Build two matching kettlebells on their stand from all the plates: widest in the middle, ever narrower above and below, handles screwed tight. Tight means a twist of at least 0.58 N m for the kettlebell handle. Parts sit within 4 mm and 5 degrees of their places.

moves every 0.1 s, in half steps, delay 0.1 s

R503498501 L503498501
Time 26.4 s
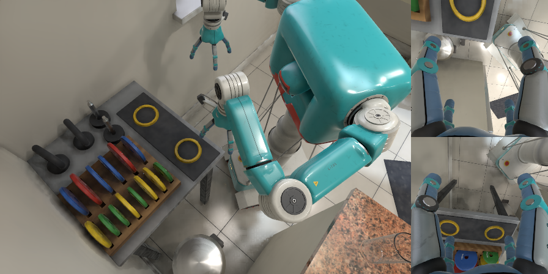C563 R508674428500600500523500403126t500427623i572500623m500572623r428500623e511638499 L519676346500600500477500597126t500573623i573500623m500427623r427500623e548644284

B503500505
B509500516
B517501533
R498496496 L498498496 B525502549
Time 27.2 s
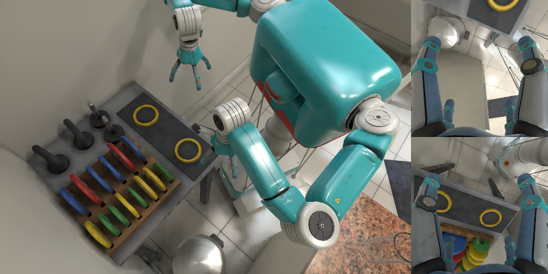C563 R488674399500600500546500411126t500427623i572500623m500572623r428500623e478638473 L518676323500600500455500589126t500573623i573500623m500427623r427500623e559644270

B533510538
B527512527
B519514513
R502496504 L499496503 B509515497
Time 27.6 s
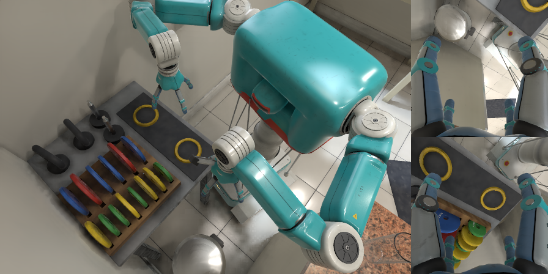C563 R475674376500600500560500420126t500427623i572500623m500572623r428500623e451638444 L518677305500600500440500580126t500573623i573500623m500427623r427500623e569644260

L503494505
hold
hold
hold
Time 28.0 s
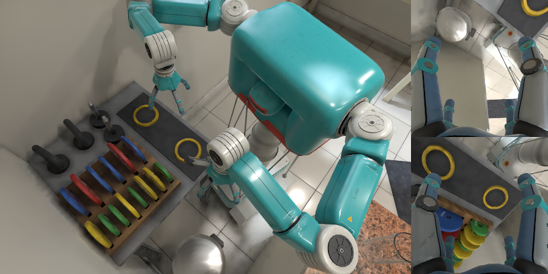C563 R473673377500600500558500419126t500427623i572500623m500572623r428500623e449638443 L515676306500600500442500581126t500573623i573500623m500427623r427500623e566644259

R501498502
hold
hold
hold
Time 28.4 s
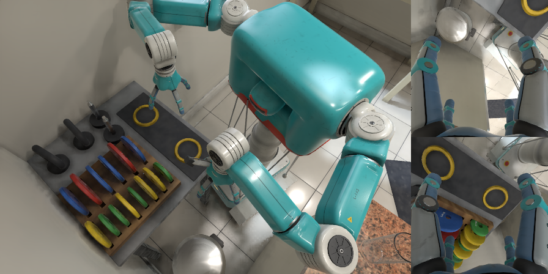C563 R473673377500600500558500419126t500427623i572500623m500572623r428500623e449638444 L515676306500600500442500581126t500573623i573500623m500427623r427500623e566644259

hold
hold
R494500501500502500500t500508500i492500500m500492500r508500500 B500500500
R479502500500506500500t500512500i488500500m500488500r512500500e501490511
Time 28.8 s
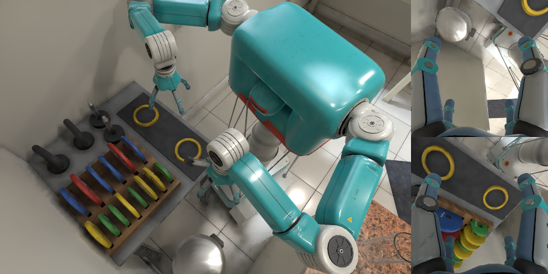C563 R473674377500600500558500419126t500428623i572500623m500572623r428500623e449638444 L515676306500600500442500581126t500573623i573500623m500427623r427500623e566644259

R455508497500510500500t500511500i489500500m500489500r511500500e502482517
R443508499498516501500t500509499i490500499m500490499r510500499
R423512496498520501500t500506500i490500500m500490500r510500500
R406520494500522500500t500505500i489500500m500489500r511500500
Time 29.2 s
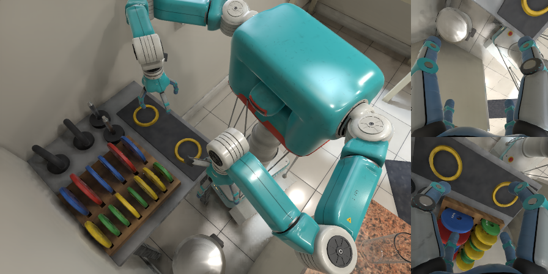C563 R462676376500600500550500413101t500442623i557500623m500557623r443500623e450636447 L515676306500600500442500581126t500573623i573500623m500427623r427500623e565645259

R401522494500524500500t500505500i488500500m500488500r512500500
R402520496501526502500t500506500i489500500m500489500r511500500
R402520496501526502500t500508500i489500500m500489500r511500500 L503496501
R401522494499526503500t500508500i489500500m500489500r511500500 L502498499
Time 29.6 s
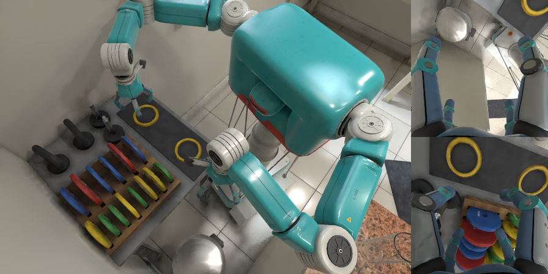C563 R441681375500600501533500406082t500449623i544500623m500544623r456500623e450639447 L515676306500600500442500581126t500573623i573500623m500427623r427500623e565645259

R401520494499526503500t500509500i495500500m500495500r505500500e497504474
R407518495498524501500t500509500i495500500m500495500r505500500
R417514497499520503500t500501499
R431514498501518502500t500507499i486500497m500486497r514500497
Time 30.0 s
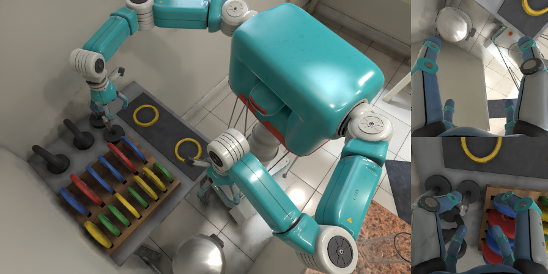C563 R419686374500600500515500401063t500460623i536500624m500536624r464500624e449641441 L515676305500600500442500581126t500573623i573500623m500427623r427500623e566645259

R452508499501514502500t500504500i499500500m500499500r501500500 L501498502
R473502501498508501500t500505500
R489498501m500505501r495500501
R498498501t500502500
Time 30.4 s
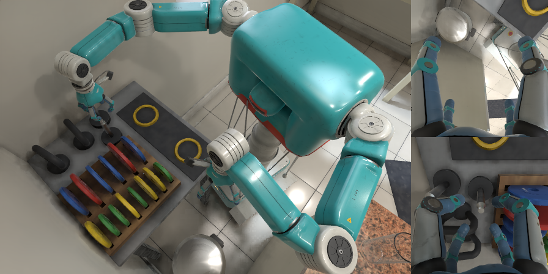C563 R410688373500600500507500400055t500464623i533500623m500533623r467500623e449642435 L515676306500600500442500581126t500573623i573500623m500427623r427500623e566645259

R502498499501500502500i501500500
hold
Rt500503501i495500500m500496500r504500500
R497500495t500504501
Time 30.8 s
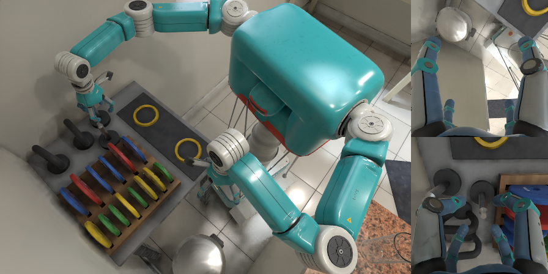C563 R410689373500600500507500400055t500466623i534500623m500534623r466500623e449642435 L515676306500600500442500581126t500573623i573500623m500427623r427500623e566645259

R492504486t500501500i498500500m500498500r502500500
R488514473t500507498i490500497m500489497r511500497
R484526466t500502500i499500500m500499500r501500500
R489540474t500501500
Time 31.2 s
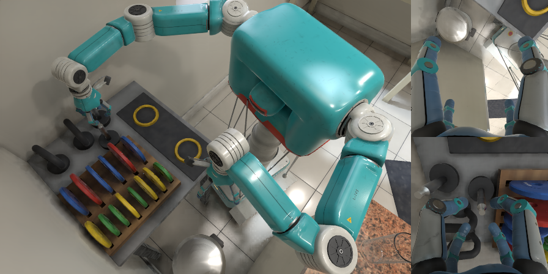C563 R407691369500600500507500400042t500471623i527500622m500527622r473500622e450643430 L515676306500600500442500581126t500573623i573500623m500427623r427500623e566645259

R493550488
R498554496
R500552500 L501496502
R503538501
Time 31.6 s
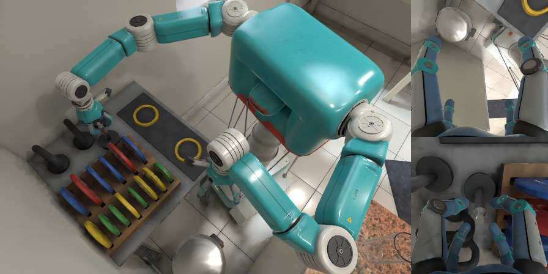C563 R406703366500600500507500400046t500470623i529500623m500530623r470500623e451648424 L515676306500600500442500581126t500573623i573500623m500427623r427500623e566645259

R503522501
hold
R501500502
hold
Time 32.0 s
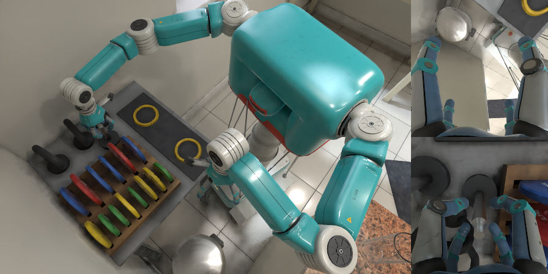C563 R406707366500600500507500400046t500470623i529500623m500530623r470500623e451651424 L515676306500600500442500581126t500573623i573500623m500427623r427500623e565645259

hold
hold
hold
R503494501
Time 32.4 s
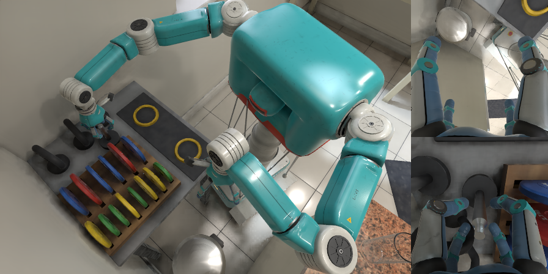C563 R406707366500600500507500400046t500470623i529500623m500530623r470500623e451651424 L515676306500600500442500581126t500573623i573500623m500427623r427500623e565645259

R504494503
hold
R501496502
hold
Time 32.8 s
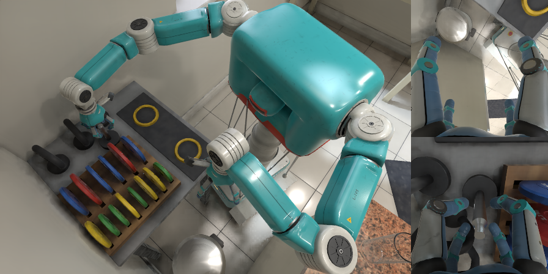C563 R406707366500600500506500400046t500470623i529500623m500530623r470500623e451651425 L515676306500600500442500581126t500573623i573500623m500427623r427500623e565645259

hold
Rt500505500i495500500m500495500r505500500
hold
Rt500505500i494500500m500495500r505500500
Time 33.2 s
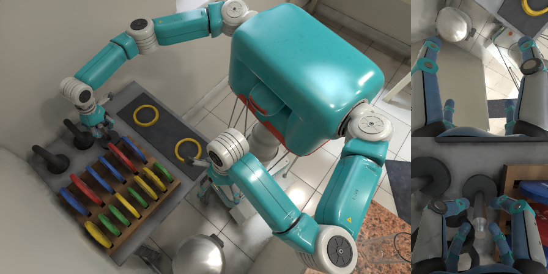C563 R406707366500600500507500400042t500473623i527500623m500528623r472500623e451651424 L515676306500600500442500581126t500573623i573500623m500427623r427500623e565645259

Rt500505500i494500500m500495500r505500500
Rt500505500i494500500m500495500r505500500
Rt500505500i494500500m500495500r505500500
Rt500505500i494500500m500495500r505500500
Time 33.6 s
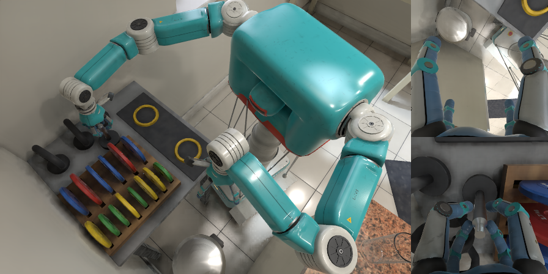C563 R406707366500600500507500400030t500479623i521500624m500522623r478500623e451651424 L515676306500600500442500581126t500573623i573500623m500427623r427500623e565645259

Rt500505500i494500500m500495500r505500500
Rt500505500i494500500m500495500r505500500
Rt500505500i494500500m500494500r506500500
Rt500503500i499500499m500494500r506500500
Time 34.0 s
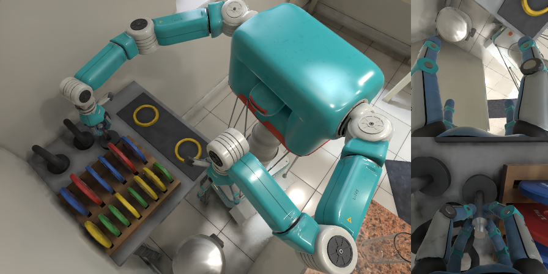C563 R406707366500600500507500400018t500485623i515500624m500517623r483500623e451651424 L515676306500600500442500581126t500573623i573500623m500427623r427500623e565645259

Rt500499500m500496500r506500500
Rt500510494i483500491m500486492r514500492
Rt500518489i472500483m500476484r523500484
Rt500519489i471500482m500474482r525500482
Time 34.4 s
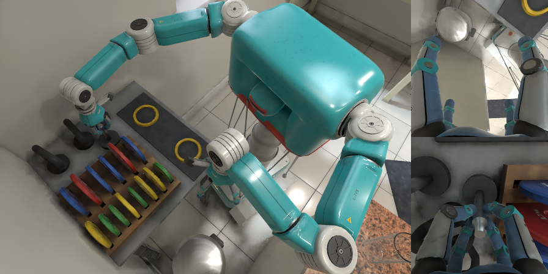C563 R406707366500600500507500400015t500486623i514500623m500514624r486500624e451651424 L515676306500600500442500581126t500573623i573500623m500427623r427500623e565645259

Rm500475483
Rr524500484
R501490502
R501482502
R501468502t500518489i471500481m500474482r526500482
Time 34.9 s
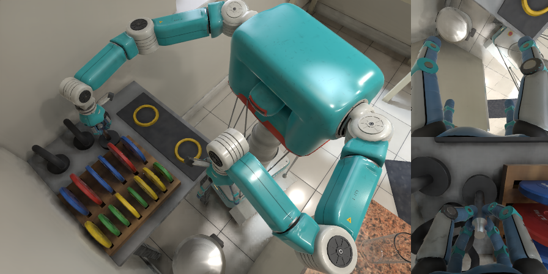C563 R406707366500600500507500400013t500487623i514500623m500514623r487500623e451651424 L515676306500600500442500581126t500573623i573500623m500427623r427500623e565645259

R503448501t500521487i468500478m500471479r528500479e498470501
R511436503t500523485i466500474m501469476r531500476
R523434513t500524484i465500472m501467474r532500474
R536452529
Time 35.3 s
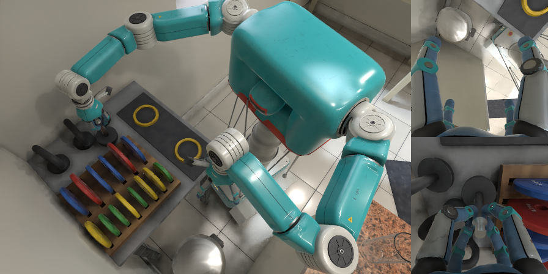C563 R407698367500600500507500400013t500487623i513500624m500514623r487500623e450647426 L515676306500600500442500581126t500573623i573500623m500427623r427500623e566644259

R551466541m501467474
R567480541
R576484532
R580486514e502496542
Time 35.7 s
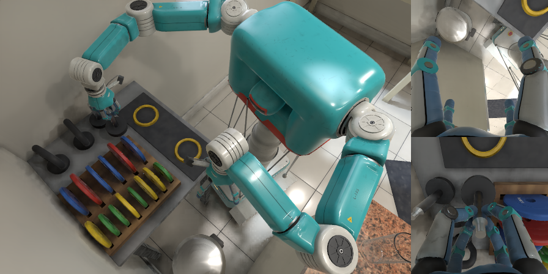C563 R419694375499600500506500400013t500487623i513500624m500514623r487500623e449645440 L515676306500600500442500581126t500573623i573500623m500427623r427500623e566644259

R580488496
R580490480
R577490470
R575490467e498500479
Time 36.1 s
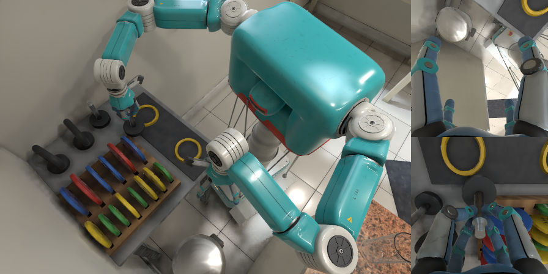C563 R436694373499600500507500400013t500487623i513500624m500513623r487500623e450645445 L515676306500600500442500581126t500573623i573500623m500427623r427500623e566644259

R575490467
R576492468
R577492470
R578494472
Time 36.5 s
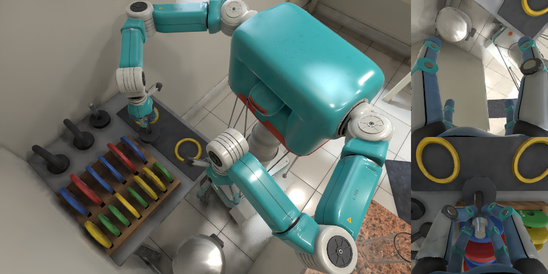C563 R452694366499600500507500400013t500487623i513500624m500513623r487500623e449646439 L515676306500600500442500581126t500573623i573500623m500427623r427500623e566644259

R581494473i465499472m501467473r532499474
R582494474
R582496474
R580496475i465499472m501467473r532499474
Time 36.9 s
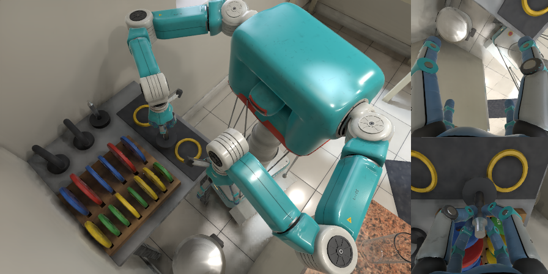C563 R469695360499600500507500400013t500487623i513500624m500513623r487500623e450648431 L515676306500600500442500581126t500573623i573500623m500427623r427500623e566644259

R575496476i465499472m501467473r532499474e508502451
R566500478i465499472m501467473r532499474
R552508486i465499472m501467473r532499474
R530512493i465499472m501467473r532499474
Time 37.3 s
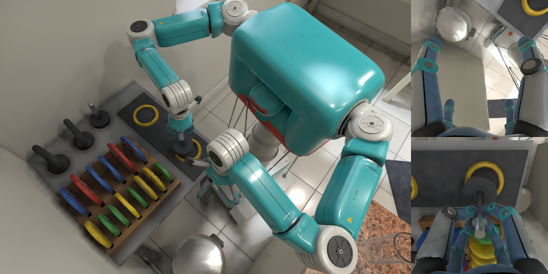C563 R484697355499600500507500400013t500487623i513500624m500513623r487500623e452650420 L515676305500600500442500581126t500573623i573500623m500427623r427500623e566644259

R513512500i465499472m502467473r532499474
R505506502i465499472m502467473r532499474
R503498501i465499472m502467473r532499474
Ri465499472m502467473r532499474
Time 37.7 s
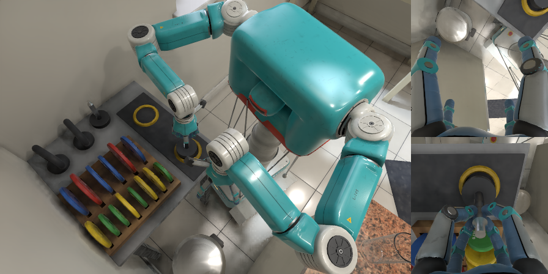C563 R486701355500600500506500400013t500487623i513500624m500513623r487500623e452653418 L515676306500600500442500581126t500573623i573500623m500427623r427500623e566644259

Ri465499472m502467473r532499474
Ri465499472m502467473r532499474
R504494503i465499472m502467473r532499474
R504500503i465499472m502467473r532499474
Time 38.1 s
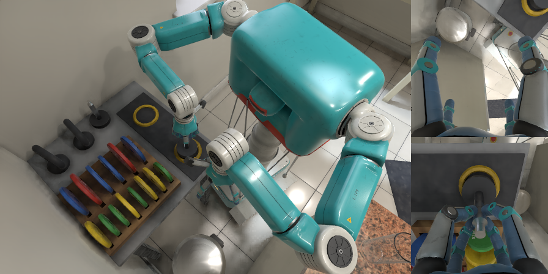C563 R486701355500600500507500400013t500487623i513500624m500513623r487500623e452653418 L515676306500600500442500581126t500573623i573500623m500427623r427500623e566644259

R504506503i465499472m502467473r532499474
R504508503i465499472m502467473r532499474
R504506503t501523484i465499472m502467473r532499474
R503504501t501523484i465499472m502467473r532499474
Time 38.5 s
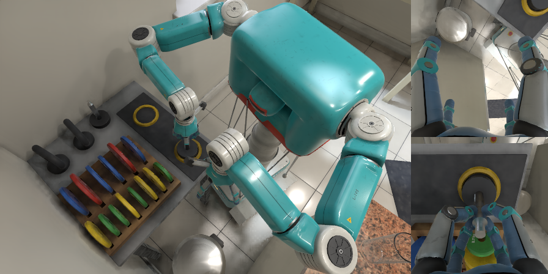C563 R487704355500600500507500400013t500487623i513500624m500513623r487500623e453655418 L515676306500600500442500581126t500573623i573500623m500427623r427500623e566644259

R503502501t501523484i465499472m502467473r532499475
Rt501523484i465499472m502467474r532499475
Rt501523484i465499472m502468474r532499475
Rt501523484i465499472m502468474r532499475
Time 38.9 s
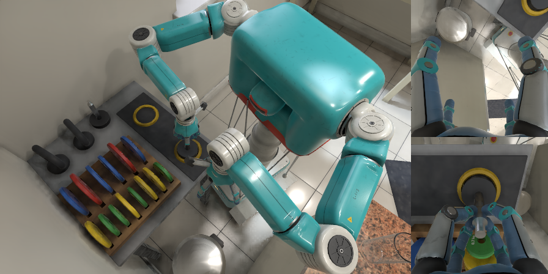C563 R487705355500600500507500400013t500487623i513500624m500513623r487500622e453655419 L515676306500600500442500581126t500573623i573500623m500427623r427500623e566644259

Rt501523484i465499472m502468474r532499475
R500498500t501523484i465499472m502468474r531499475
R500494500t501523484i465499472m502468474r531499475
R502488499t501523484i465499472m502468474r532499475
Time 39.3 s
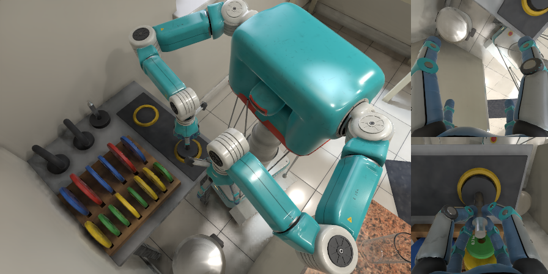C563 R487705355500600500507500400013t500487623i513500624m500513623r487500622e453655419 L515677306500600500442500581126t500573623i573500623m500427623r427500623e566645259

R503484501t501523484i465499472m502468474r532499475
R504482503t501523484i465499472m503467474r532499475
Rt501523484i465499472m503467474r532499475
Rt501523484i465499472m503467474r532499475
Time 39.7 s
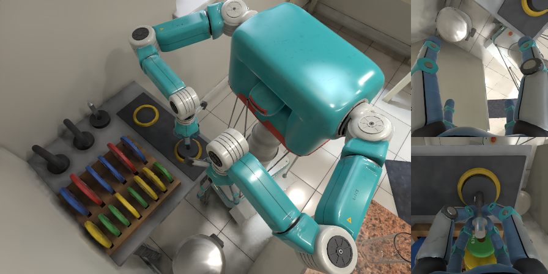C563 R487703355500600500507500400013t500487622i513500624m500513623r487500623e453655418 L515676306500600500442500581126t500573623i573500623m500427623r427500623e566644259

Rt501523484i465499472m503467474r532499475
Rt501523484i465499471m503467473r532498475
R503492501t501523484i465499471m503467473r532498475
R503496501t501523484i465499471m503467473r532498475
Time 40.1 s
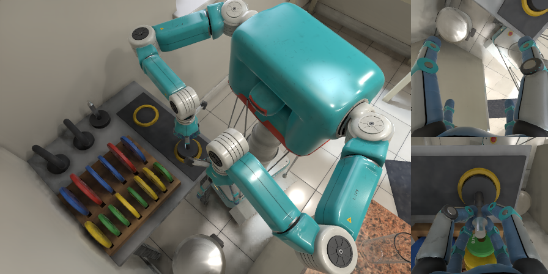C563 R487703355500600500507500400013t500487622i513500624m500513623r487500623e453654419 L515676306500600500442500581126t500573623i573500623m500427623r427500623e566644259

R503498501t501523484i465499471m503467473r532498475
R503498501t501523484i465498471m503467473r532498475
R503498501t501523484i465498471m503467473r531498475
R501498502t501523484i465498471m503467473r531498475
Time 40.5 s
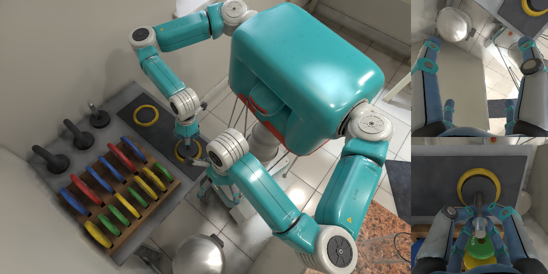C563 R487705355500600500507500400013t500487622i513500623m500513623r487500623e453655419 L515676306500600500442500581126t500573623i573500623m500427623r427500623e566644259

R501500502t501523484i465498471m503467473r532498475
R500502500t501523484i465498472m503467474r532498475
Rt501523484i465498473m503467474r532498475
Rt501523485i465498473m503468474r532498476
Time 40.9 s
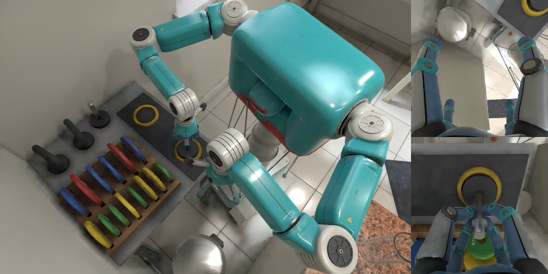C563 R487705355500600500507500400013t500487622i513500623m500513623r487500623e453656419 L515676306500600500442500581126t500573623i573500623m500427623r427500623e566644259

Rt501523484i465498473m503467474r532498475
Rt501523484i465498473m503467474r532498475
Rt501523484i465498473m503467474r532498475
R503508501t500513493i480499489m502481489r518499490
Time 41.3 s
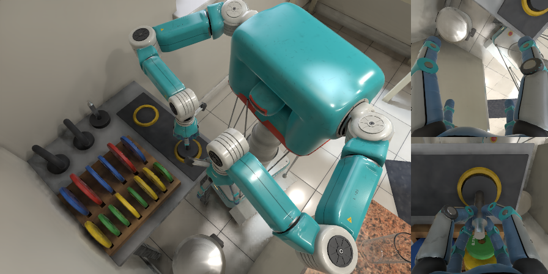C563 R487705355500600500507500400013t500487622i513500623m500513623r487500623e453656419 L515676306500600500442500581126t500573623i573500623m500427623r427500623e566644259

Rt500500501i499500500m500499500r501500500
Rt500499500i501500500m500501500r499500500
Rt500498500i502500500m500502500r498500500
Rt500497499i503500499m500503499r497500499
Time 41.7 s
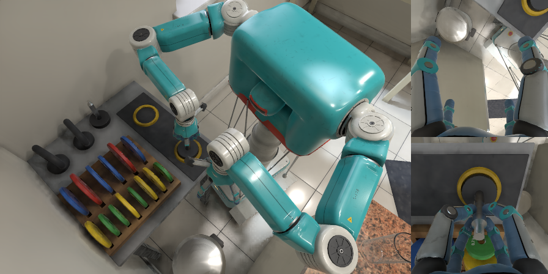C563 R487706355499600500507500400017t500485623i515500624m500515623r484500623e453656419 L515677306500600500442500581126t500573623i573500623m500427623r427500623e566645259

Rt500492499i509500499m500508499r493500499
Rt500485500i515500500m500514500r485500500
R501496502t500489500i512500500r488500500
hold
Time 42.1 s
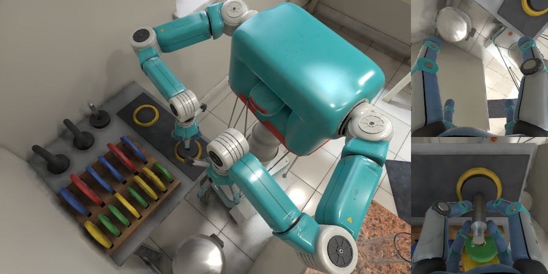C563 R487707355500600500507500400037t500474623i525500623m500524623r475500623e453656419 L515676306500600500442500581126t500573623i573500623m500427623r427500623e566645259

Rr497500500
Rm500501500
hold
hold
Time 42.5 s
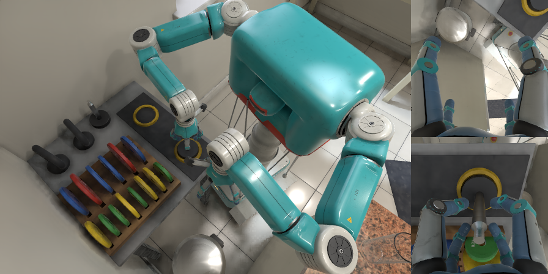C563 R487707355500600500507500400045t500471623i529500623m500530623r470500623e453656419 L515676306500600500442500581126t500573623i573500623m500427623r427500623e566644259

R501488502
R501476502
R502458499
R502442499
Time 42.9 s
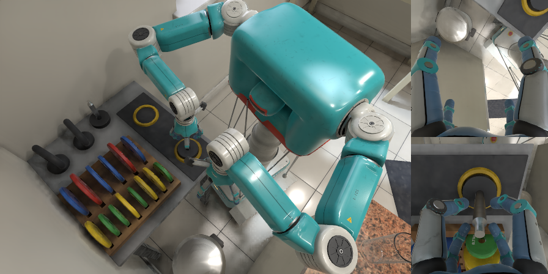C563 R487704355500600500507500400045t500471623i529500623m500530623r470500623e453655419 L515676306500600500442500581126t500573623i573500623m500427623r427500623e566644259

R496424502
R486416508
R455440517
R425470524
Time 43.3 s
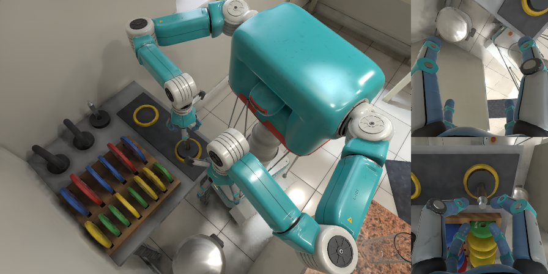C563 R484688356499600500507500400045t500471623i530500623m500530623r470500623e452647419 L515676306500600500442500581126t500573623i573500623m500427623r427500623e566644259

R410490528
R407496529
R407496529
R407496529
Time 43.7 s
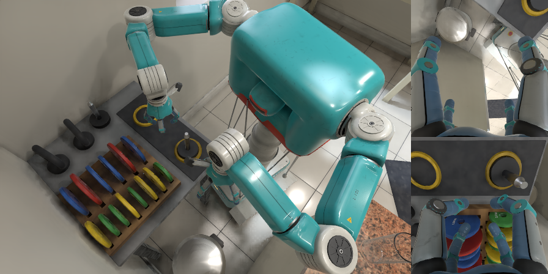C563 R464686362500600500507500400045t500471623i530500623m500530623r470500623e450645430 L515676306500600500442500581126t500573623i573500623m500427623r427500623e566645259

R408500531500502500500
R408498531e500490534
R411496532
R411498534
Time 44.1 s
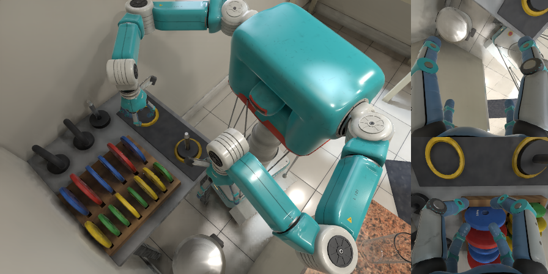C563 R444686368500600500506500400045t500471623i530500623m500530623r470500623e449643439 L515676306500600500442500581126t500573623i573500623m500427623r427500623e566644259

R411500536
R413498540
R413496542
R416496543
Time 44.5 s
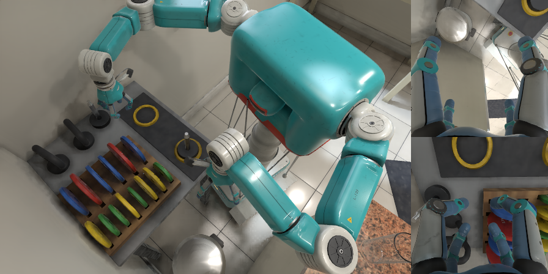C563 R424687376501600500506500400045t500471623i530500623m500530623r470500623e449642444 L515676306500600500442500581126t500573623i573500623m500427623r427500623e566644259

R416498543
R416500543
R419500543
R422500542
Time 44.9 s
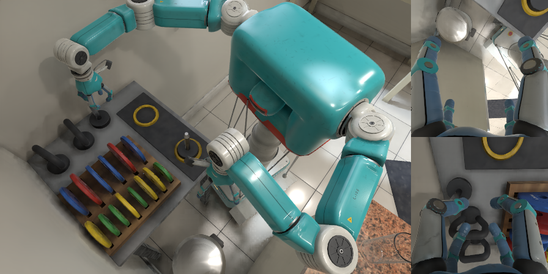C563 R405687385501600500506500400045t500471623i530500623m500530623r470500623e449642443 L515676306500600500442500581126t500573623i573500623m500427623r427500623e566644259

R438506533
R454510525
R477514512
R493514504
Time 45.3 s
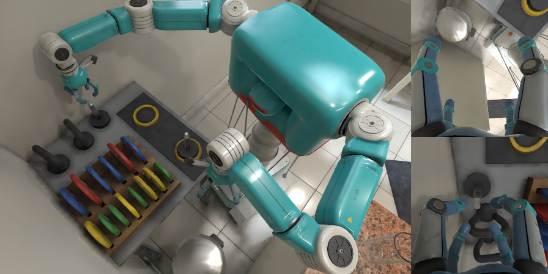C563 R393689391500600500506500400045t500471623i530500623m500530623r470500623e449642438 L515676306500600500442500581126t500573623i573500623m500427623r427500623e566644259

R500510500
R503502501
hold
hold
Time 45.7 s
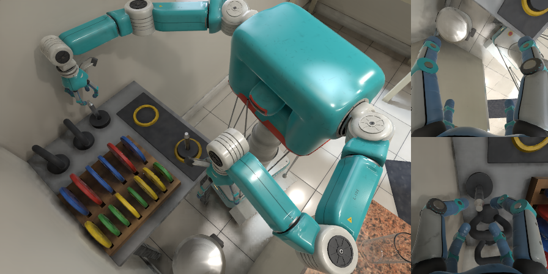C563 R392692391500600500506500400045t500471623i530500623m500530623r470500623e449643438 L515676306500600500442500581126t500573623i573500623m500427623r427500623e566644259

R500504500
R500514500
R502532499500498500500
R502546499e500518500
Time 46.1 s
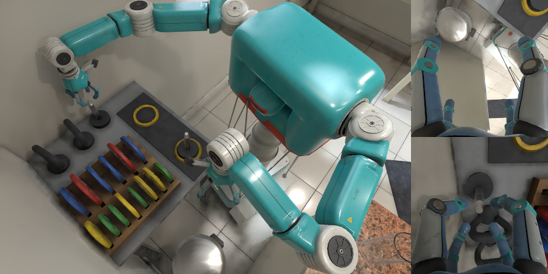C563 R392694391500600500506500400045t500471623i530500623m500530623r470500623e449644437 L515676306500600500442500581126t500573623i573500623m500427623r427500623e566644259

R500552500
R497548499498500501500
R499536498
R502522499
